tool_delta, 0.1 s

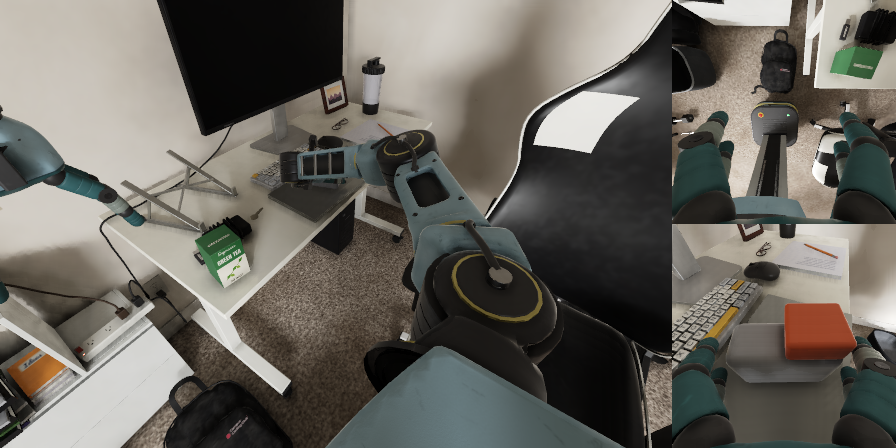R -45 467 755, 24 55 80, 96 -1 -28, 112, tips 19 -74 127, 19 74 127, -19 72 128, -19 -73 127. L -297 224 216, 0 100 0, 56 0 83, 112, tips 19 66 131, 19 -66 131, -19 -66 131, -19 66 131. Camera 535, 0 67 74, 100 0 0

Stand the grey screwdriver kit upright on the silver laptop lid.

R500500500500500500500t500498498i500502498m500503498r500497499 L500500500
